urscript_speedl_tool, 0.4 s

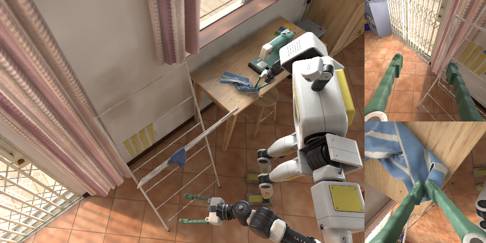R 508 1561 1237, -42 91 2, 87 41 -29, 2. L -24 1142 257, -89 42 17, 19 0 98, 90. Camera 2408, -3 85 52, 100 4 0

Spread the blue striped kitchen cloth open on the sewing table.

speedl(in_tool([-0.130, -0.033, 0.125, -0.04, -0.21, -0.11]), a=5) # right
rq_move(255) # right
speedl(in_tool([0.000, 0.000, 0.000, 0.00, 0.00, 0.00]), a=5) # left
rq_move(72) # left
